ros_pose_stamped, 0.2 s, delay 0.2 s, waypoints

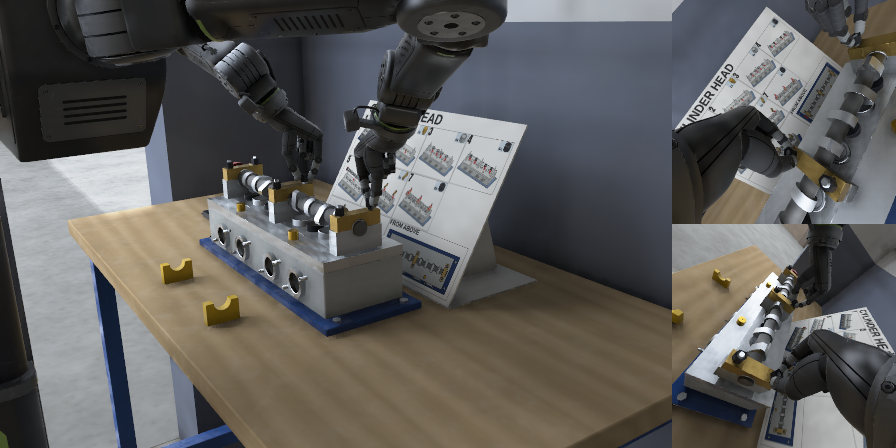R 429 -100 175, 0 -1 -100, 19 98 -1, 2, tips 14 30 104, 13 50 105, 6 38 53, -9 36 47, -18 35 42. L 429 101 174, 0 1 -100, -91 42 1, 2, tips 12 -28 104, 15 -48 105, 6 -38 53, -8 -36 47, -18 -35 42. Base. Camera -124 -907 442, 50 82 -30, 85 -53 -3
right_pose: {position: {x: 0.4287, y: -0.1001, z: 0.1752}, orientation: {x: -0.097, y: -0.995, z: 0.006, w: 0.000}}
right_gripper: {position: 0.0016}
right_thumb: {thumb_x: 0.0139, thumb_y: 0.0296, thumb_z: 0.1038}
right_index: {index_x: 0.0131, index_y: 0.0500, index_z: 0.1052}
right_middle: {middle_x: 0.0057, middle_y: 0.0378, middle_z: 0.0527}
right_ring: {ring_x: -0.0089, ring_y: 0.0360, ring_z: 0.0468}
right_little: {little_x: -0.0185, little_y: 0.0354, little_z: 0.0424}
left_pose: {position: {x: 0.4292, y: 0.1005, z: 0.1743}, orientation: {x: -0.538, y: 0.843, z: 0.005, w: 0.002}}
left_gripper: {position: 0.0024}
left_thumb: {thumb_x: 0.0119, thumb_y: -0.0277, thumb_z: 0.1040}
left_index: {index_x: 0.0149, index_y: -0.0479, index_z: 0.1054}
left_middle: {middle_x: 0.0057, middle_y: -0.0376, middle_z: 0.0530}
left_ring: {ring_x: -0.0082, ring_y: -0.0358, ring_z: 0.0471}
left_little: {little_x: -0.0185, little_y: -0.0353, little_z: 0.0425}
base: {forward: 0.0000, left: 0.0000, turn_left: 0.000}

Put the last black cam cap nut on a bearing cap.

right_pose: {position: {x: 0.4270, y: -0.0990, z: 0.1752}, orientation: {x: -0.447, y: -0.894, z: 0.000, w: -0.001}}
right_gripper: {position: 0.0000}
right_thumb: {thumb_x: 0.0148, thumb_y: 0.0406, thumb_z: 0.0998}
right_index: {index_x: 0.0153, index_y: 0.0355, index_z: 0.1000}
right_middle: {middle_x: 0.0057, middle_y: 0.0378, middle_z: 0.0526}
right_ring: {ring_x: -0.0091, ring_y: 0.0363, ring_z: 0.0468}
right_little: {little_x: -0.0182, little_y: 0.0354, little_z: 0.0423}
left_pose: {position: {x: 0.4275, y: 0.1016, z: 0.1743}, orientation: {x: -0.193, y: 0.981, z: 0.005, w: -0.001}}
left_gripper: {position: 0.0000}
left_thumb: {thumb_x: 0.0146, thumb_y: -0.0410, thumb_z: 0.0997}
left_index: {index_x: 0.0155, index_y: -0.0343, index_z: 0.1000}
left_middle: {middle_x: 0.0056, middle_y: -0.0376, middle_z: 0.0529}
left_ring: {ring_x: -0.0082, ring_y: -0.0360, ring_z: 0.0470}
left_little: {little_x: -0.0180, little_y: -0.0343, little_z: 0.0434}
base: {forward: 0.0006, left: -0.0009, turn_left: 0.000}
